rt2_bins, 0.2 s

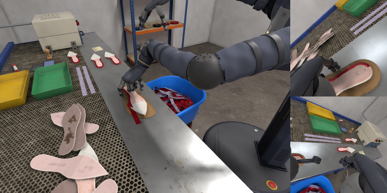R 601 12 267, 0 0 -100, 100 0 0, 96, tips 15 -12 123, 21 106 124, 4 106 125, -13 107 122, -28 104 102. L 654 202 25, 1 0 -100, -69 -72 0, 83, tips 15 2 124, 24 -96 125, 6 -96 125, -10 -40 66, -21 -39 60. Camera 381 769 447, 28 -76 -59, -95 -32 -4

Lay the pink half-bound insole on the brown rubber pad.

0 128 128 128 128 128 128 0 128 128 128 128 128 128 128 128 128 128 128 128 128 128 128 128 128 135 128 128 128 9 128 131 128 128 125 128 128 125 128 128 128 128 128 128 128
